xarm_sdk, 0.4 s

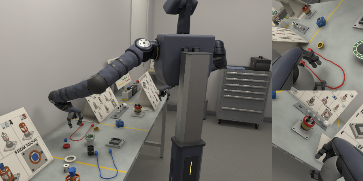R 431 -66 125, 1 0 -100, 53 85 1, 16, tips 15 25 124, 15 69 126, 7 43 74, -10 40 66, -21 39 60. L 169 603 87, 0 0 -100, -61 79 0, 40, tips 15 -19 124, 24 -74 125, 6 -74 125, -10 -41 66, -21 -39 60. Base. Camera -1066 547 632, 93 -24 -26, -24 -97 2
right.set_servo_cartesian([431.5, -66.3, 125.1, 179.7, 0.3, 148.2])
right.set_gripper_position(143)
right.move_thumb(14.8, 24.9, 124.3)
right.move_index(15.3, 68.6, 125.7)
right.move_middle(6.6, 43.5, 74.0)
right.move_ring(-9.8, 40.3, 66.1)
right.move_little(-21.5, 39.2, 59.7)
left.set_servo_cartesian([168.9, 602.6, 87.0, -179.8, 0.1, -142.1])
left.set_gripper_position(354)
left.move_thumb(15.0, -19.3, 124.2)
left.move_index(23.6, -74.3, 125.1)
left.move_middle(6.1, -74.3, 125.1)
left.move_ring(-10.0, -40.6, 66.1)
left.move_little(-21.0, -38.6, 59.9)
base.move(0.0, 0.0, 0.0)

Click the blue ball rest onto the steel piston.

right.set_servo_cartesian([431.5, -66.2, 125.0, 179.7, 0.3, 148.2])
right.move_thumb(15.0, 25.5, 124.6)
right.move_index(15.1, 68.0, 125.2)
right.move_middle(6.6, 43.6, 74.2)
right.move_ring(-9.8, 40.1, 66.0)
right.move_little(-21.0, 39.2, 59.1)
left.set_servo_cartesian([131.6, 653.1, 67.3, -180.0, 0.0, -135.9])
left.move_thumb(15.2, -20.1, 124.3)
left.move_index(23.2, -74.2, 125.0)
left.move_middle(6.1, -73.8, 125.2)
left.move_ring(-10.1, -40.9, 66.0)
left.move_little(-20.7, -38.6, 60.0)
base.move(0.0, 0.1, 0.0)
